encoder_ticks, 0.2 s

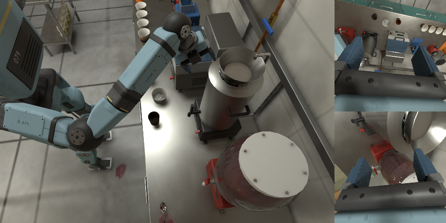R joints 85 25 -56 68 56 -92 119, 821 -241 578, 49 2 -87, 87 5 49, 82. L joints 154 8 -94 68 -29 115 -108, 353 -11 969, 0 0 -100, 0 100 0, 94. Torso joints 565. Camera 656 -683 1078, 5 47 -88, 99 -13 -2
3011,2330,1407,2817,2685,1006,3408,82,3800,2138,979,2817,1713,3358,821,94,565

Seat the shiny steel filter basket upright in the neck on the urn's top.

2989,2371,1424,2921,2696,962,3453,91,3800,2140,979,2818,1712,3358,820,94,565
